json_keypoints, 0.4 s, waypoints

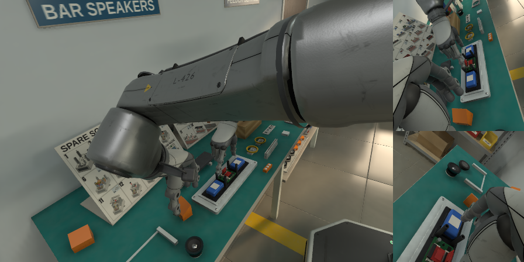R 591 198 93, 0 0 -100, 17 99 0, 73, tips 9 -10 133, 17 110 135, 7 47 81, -11 43 72. L 566 486 218, 0 0 -100, -21 98 0, 66, tips 12 -10 134, 26 -92 135, 7 -92 135, -11 -44 71. Base. Camera 347 744 565, 48 -73 -49, -86 -49 -11
{"right": {"points": [591.2, 197.8, 212.6, 582.9, 151.9, 92.7, 598.9, 243.3, 92.4], "thumb": [8.7, -10.3, 132.9], "index": [16.6, 109.9, 135.0], "middle": [7.1, 47.3, 80.8], "ring": [-10.5, 43.3, 71.6]}, "left": {"points": [566.5, 486.4, 337.9, 557.4, 528.1, 217.8, 575.1, 443.8, 218.1], "thumb": [11.9, -9.7, 133.6], "index": [25.7, -92.0, 135.1], "middle": [6.7, -92.3, 135.4], "ring": [-10.6, -43.7, 71.3]}, "base": [0.0, 0.0, 0.000]}

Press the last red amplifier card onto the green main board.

{"right": {"points": [591.2, 198.4, 208.9, 584.7, 162.7, 89.0, 597.1, 233.6, 88.8], "thumb": [11.6, 5.5, 134.0], "index": [16.3, 96.5, 136.0], "middle": [6.2, 47.5, 79.9], "ring": [-10.5, 43.3, 70.9]}, "left": {"points": [566.5, 486.0, 338.1, 557.4, 527.9, 218.0, 575.1, 443.3, 218.3], "thumb": [12.2, -9.8, 133.6], "index": [25.7, -91.6, 135.1], "middle": [6.6, -92.5, 135.4], "ring": [-10.5, -43.7, 71.4]}, "base": [0.0, -0.1, 0.000]}
